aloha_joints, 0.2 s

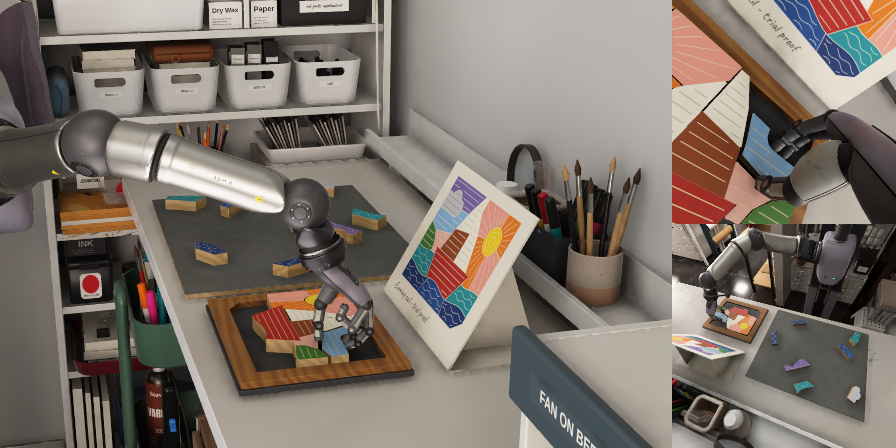R joints 130 55 13 55 -44 -52 -11, 512 -516 36, -29 5 -96, 93 -22 -29, 28, tips 13 18 105, 19 57 105, 6 60 105, -8 36 47. Torso joints 770. Base. Camera 120 -1856 675, 27 91 -32, 96 -28 0
[2.272, 0.966, 0.229, 0.963, -0.762, -0.916, -0.192, 0.34, 0.013, 0.018, 0.105, 0.019, 0.057, 0.105, 0.006, 0.060, 0.105, -0.008, 0.036, 0.047, 0.770, 0.000, 0.000, 0.000]

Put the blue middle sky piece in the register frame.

[2.272, 0.965, 0.229, 0.963, -0.762, -0.916, -0.192, 0.43, 0.013, 0.015, 0.105, 0.019, 0.061, 0.105, 0.006, 0.063, 0.105, -0.008, 0.036, 0.048, 0.770, 0.000, 0.000, 0.000]
